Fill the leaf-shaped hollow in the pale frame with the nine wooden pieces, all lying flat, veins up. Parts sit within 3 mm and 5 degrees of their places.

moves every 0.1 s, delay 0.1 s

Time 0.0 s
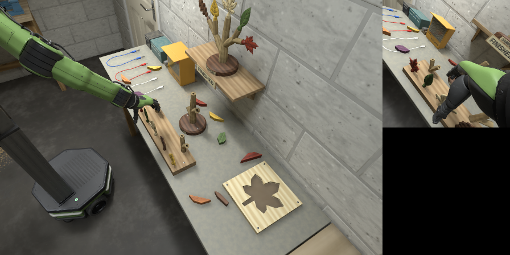C550 R446707443500600501565500576096t515488623i521606624m504606625r487607622e393602400

hold
Rm500498500
Ri498500500m500481499r500489501
Ri496500500m500456485r500458494
Ri495500500m502445462r502437467
Rm502459456r503450448
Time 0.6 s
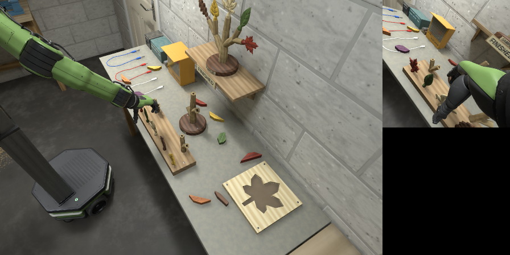C550 R446707443500600501565500576086t515488623i518605624m504572617r487577620e393602400

Ri498500500m502483469r502478458
Rr501496479
Rm500499494r500499493
Rt500501500i500499500m500500496r500500495
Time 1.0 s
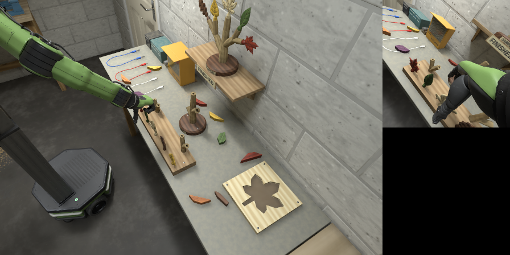C550 R447707443500600501565500576072t515488623i516605624m506544578r490540571e393602400

R500499503500499499500t500509501i500491501
R501497509501499497500t500513501i500489501r500501498
R502493516502498495500t500515501i500485501
R503490523502497493500t500513500i500486500
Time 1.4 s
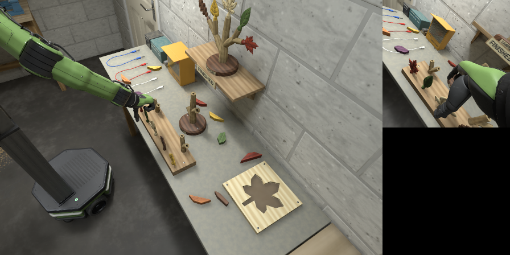C550 R447706445503600501564497577056t515498624i516595625m506544575r490540566e393603400

R503488530503496490500t500503500i500497500
R501486537504496487500t500511500i500490500m500500498r500500498
R499485539505498485500t500505500i500497500m500500499r500499500
R496484539505499485500t500510500i500490500r500500499
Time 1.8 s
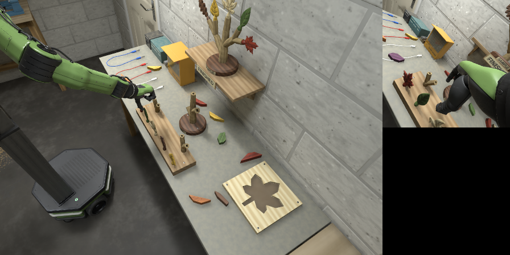C550 R449701459518598506559485579039t515510624i516583625m506544574r490540565e391606398

R493486537506501486500t501519498i501482498m500500497r500500497
R491488536506503488500t500499500i500502500m500500501r500500501
R490491535505505490500i499508500
R489493534504506491500m500500502r500500502
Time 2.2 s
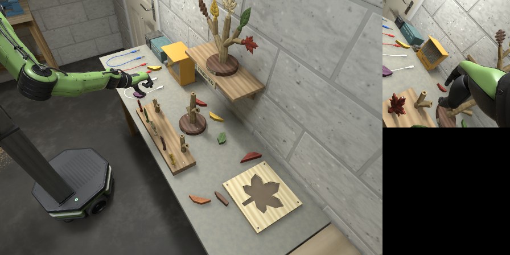C550 R447695474536592512557468576025t516519624i516575625m506544573r490540565e383620395

R488496533503507494500
R486500531502507496500
R485503530501507498500t500499500
R486504529500507501500
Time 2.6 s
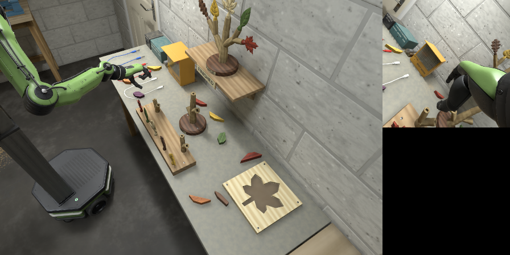C550 R443694487545589510561461569036t515512624i515582625m506544574r490540566e374642400

R485506529498507503500
R484508529497506505500
R481510531495505507500
R479512531493503509500
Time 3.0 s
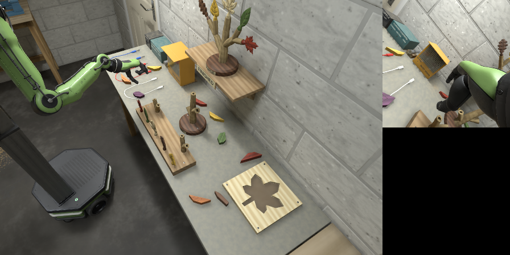C550 R436696499541591504569466564037t515511624i515582625m506544574r490540566e364661415

R478514532491501510500
R478514531490499511500
R480512527490498511500
R484510520491497509500
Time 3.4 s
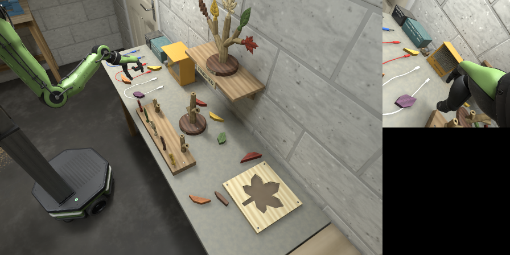C550 R427702511527596492573486566037t515511624i515582625m506544574r490540566e357672437

R488507514493497507500
R492504510495498505500
R495502506497499503500
hold
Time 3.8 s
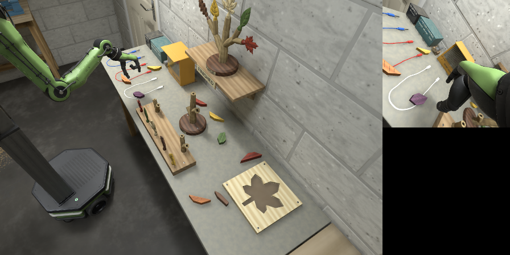C550 R423705517517597484572499570037t515511624i515582625m506544574r490540566e356675449

hold
R499500500500500500500
R498501501
R497502502500500501500
R497503503499500501500
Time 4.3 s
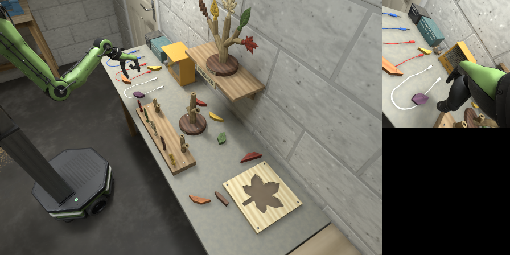C550 R422705517517597483571500570037t515511624i515582625m506544574r490540566e355675450

R497503502499499501500
R498502501
hold
hold
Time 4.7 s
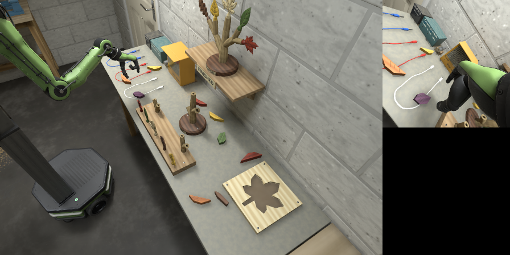C550 R421706518516597483571501571037t515511624i515582625m506544574r490540566e355675451

R500502500e501503501
R500507501e501508501
R500514501e501515500
R500520500e500520500
R500526500e499522499
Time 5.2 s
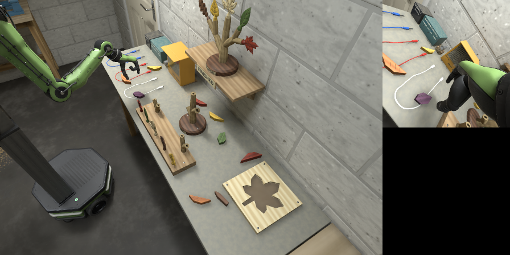C550 R421709518516597483571501571037t515511624i515582625m506544574r490540566e355678452

R500527500e499522499
R500524500e499522500
R500521500e500522500
R500521500e500522500
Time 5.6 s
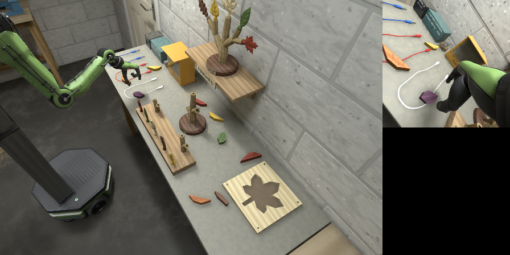C550 R421720518515597483571501571037t515511624i515582625m506544574r490540566e354688451

R500523500e500522500
R500521500e500522500
R500521501e500522500
R500521501e500522500
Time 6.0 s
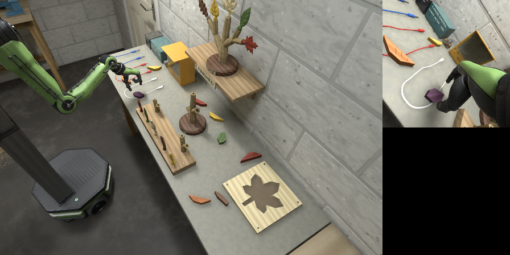C550 R421729518515597483571501571037t515511624i515582625m506544574r490540566e355697451

R499520500e500522500
R499515500e501521500
R500508500
hold
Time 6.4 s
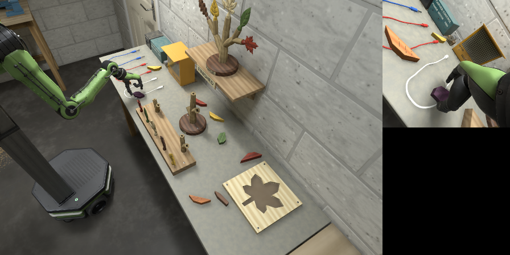C550 R421737518516597483571501571037t515511624i515582625m506544574r490540566e355706451

hold
hold
hold
hold
hold
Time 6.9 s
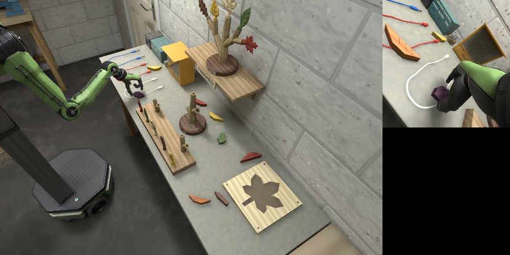C550 R421738518516597483571501571037t515511624i515582625m506544574r490540566e355707451

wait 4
R500499499
R500498498501501499500
R501498498
R501499498
hold
